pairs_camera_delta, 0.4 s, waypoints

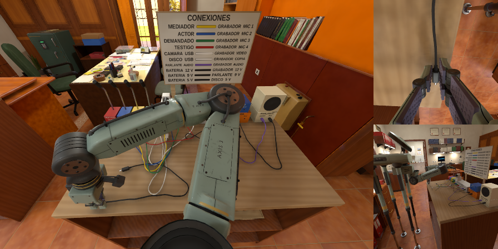R -281 247 433, -20 76 62, 13 65 -75, 12. Base. Head 0 41. Camera 503, 0 -75 -66

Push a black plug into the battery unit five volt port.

position x=+44 y=-66 z=-40 rotation rx=+0.3 ry=+12.3 rz=+4.9 grip=-5 | base forward=+0 left=+0 turn_left=+0.0
